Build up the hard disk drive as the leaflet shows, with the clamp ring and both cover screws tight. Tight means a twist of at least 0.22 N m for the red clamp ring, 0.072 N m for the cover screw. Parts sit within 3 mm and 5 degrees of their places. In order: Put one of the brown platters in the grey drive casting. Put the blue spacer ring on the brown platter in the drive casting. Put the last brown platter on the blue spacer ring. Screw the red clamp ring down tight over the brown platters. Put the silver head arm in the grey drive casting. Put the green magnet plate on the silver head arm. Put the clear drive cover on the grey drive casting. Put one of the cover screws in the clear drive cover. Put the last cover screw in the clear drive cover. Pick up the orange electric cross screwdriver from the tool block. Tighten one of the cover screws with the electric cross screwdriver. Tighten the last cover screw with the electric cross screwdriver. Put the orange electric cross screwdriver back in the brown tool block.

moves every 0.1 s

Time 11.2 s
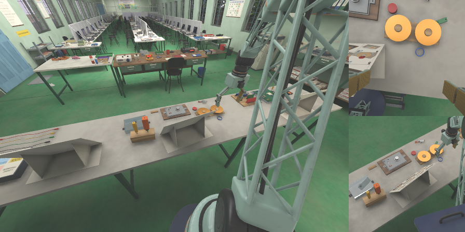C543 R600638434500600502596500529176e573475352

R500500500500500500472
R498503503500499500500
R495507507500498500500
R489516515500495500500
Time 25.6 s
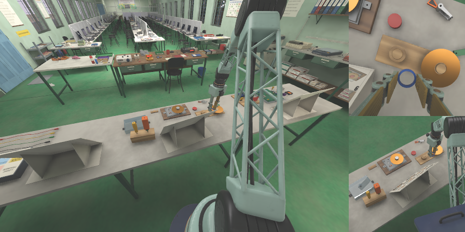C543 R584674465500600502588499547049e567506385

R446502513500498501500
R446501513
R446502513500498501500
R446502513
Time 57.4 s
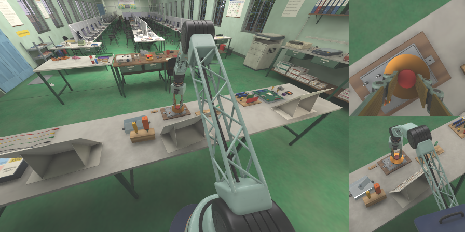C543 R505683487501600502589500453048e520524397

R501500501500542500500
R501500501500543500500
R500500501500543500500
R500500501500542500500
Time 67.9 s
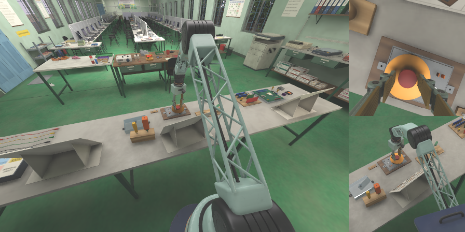C543 R507683488501600498413500450061e520524397

R500500500500471500500
R500501500500463500500
R500501500500459500500
R500500500500459500500
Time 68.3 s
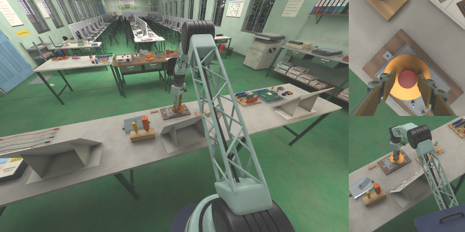C543 R507683488502600498448500415061e520524397

R500500500500459500500
R500500500500459500500
R500500500500459500500
R500500500500459500500
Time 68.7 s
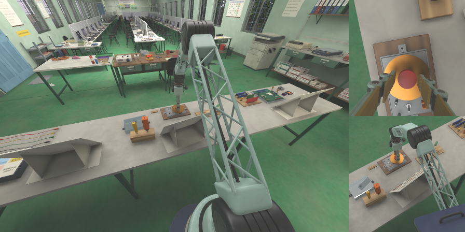C543 R506683488502600500505500400061e520524397

R500500500500459500500
R500501500500458500500
R500500500500458500500
R500500500500459500500
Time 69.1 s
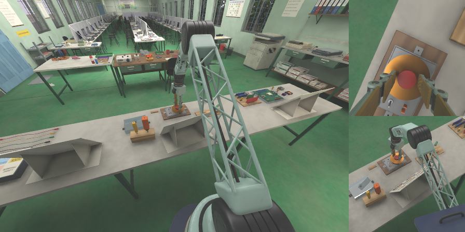C543 R506683488502600501562500422061e520524397

R500500500500459500500
R500500500500459500500
R500500500500459500500
R500500500500459500500
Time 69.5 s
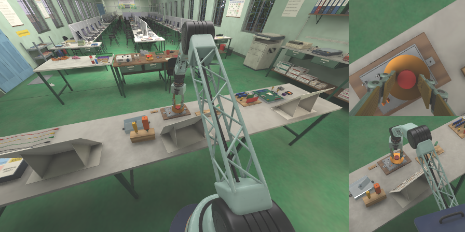C543 R506683487501600502596500471061e520524397

R500500500500459500500
R500500500500459500500
R500500499500459500500
R500500500500459500500
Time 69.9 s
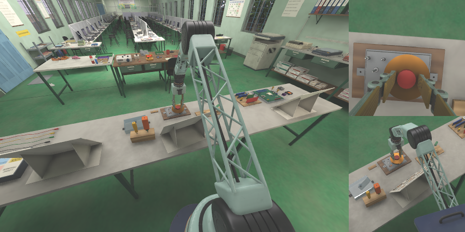C543 R506683487499600502595500530061e520524397

R500499500500459500500
R500500500500459500500
R500500500500459500500
R500500500500459500500
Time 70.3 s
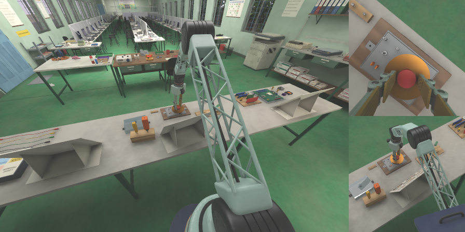C543 R506683486498600502561500579061e520524397

R500500500500458500500
R500500500500458500500
R499500500500459500500
R499500500500459500500
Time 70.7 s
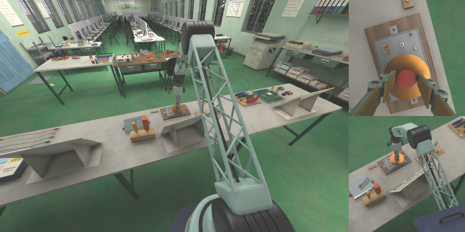C543 R507683486498600500505500600061e520524397

R500499500500459500500
R501500500500459500500
R500500500500459500500
R500500500500459500500
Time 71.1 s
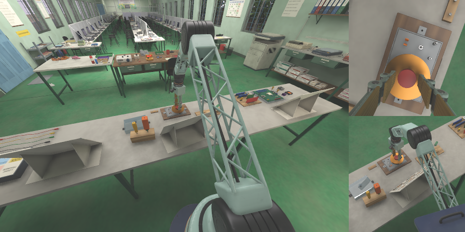C543 R507683486498600499447500585061e520524397

R500500500500459500500
R500500500500459500500
R500500500500460500500
R500500500500468500500
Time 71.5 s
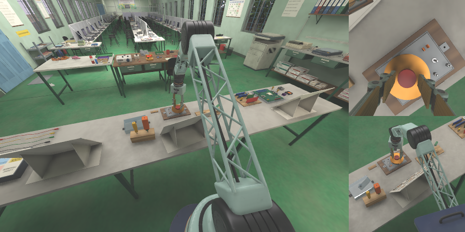C543 R507683487499600498408500540061e520524397

R500500500500477501500
R500500500500488501500
hold
hold
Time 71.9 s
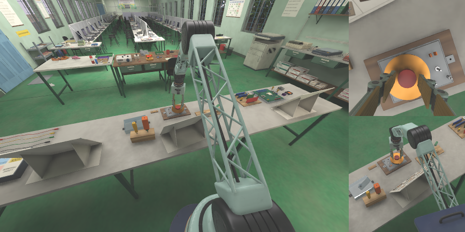C543 R507683487499600498402499519061e520524397

R500500500500501500460
R500500500500501500460
R500500500500500500460
R500500500500500500460
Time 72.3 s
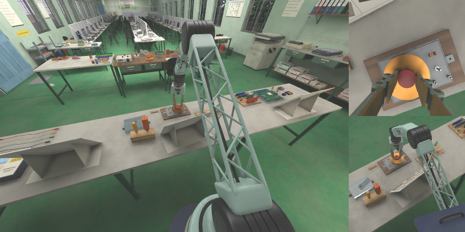C543 R507683487499600498402499520049e520524397

R500500500500501500490
R500500500500508500490
R500500500500516500490
R500500500500528500500
